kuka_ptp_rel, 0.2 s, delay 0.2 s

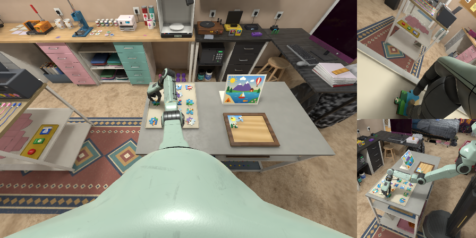R joints -5 48 50 35 -89 -76, 741 174 38, 0 0 -100, 11 99 0, 12, tips 19 35 148, 21 78 150, 8 52 90, -14 49 80. Torso joints 587. Base. Head 0 57. Camera 99 -18 755, 54 1 -84, 0 -100 -1

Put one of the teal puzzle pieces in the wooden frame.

GRIP(11.8)
